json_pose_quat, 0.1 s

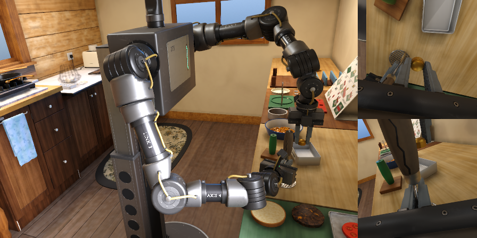R 529 -8 76, 34 93 -14, 94 -34 0, 5. L 571 47 142, -1 0 -100, 100 7 -1, 25. Base. Camera 493 -923 632, -35 85 -39, 93 35 -7
{"right": {"position": [0.529, -0.008, 0.076], "rotation": [0.375, -0.618, -0.433, -0.538], "gripper": 0.005}, "left": {"position": [0.571, 0.047, 0.142], "rotation": [0.004, -0.681, -0.732, 0.002], "gripper": 0.025}, "base": [0.000, 0.000, 0.000]}

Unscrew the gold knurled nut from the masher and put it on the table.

{"right": {"gripper": 0.000}, "left": {"position": [0.596, 0.043, 0.088], "rotation": [0.000, -0.817, -0.576, -0.001], "gripper": 0.015}}
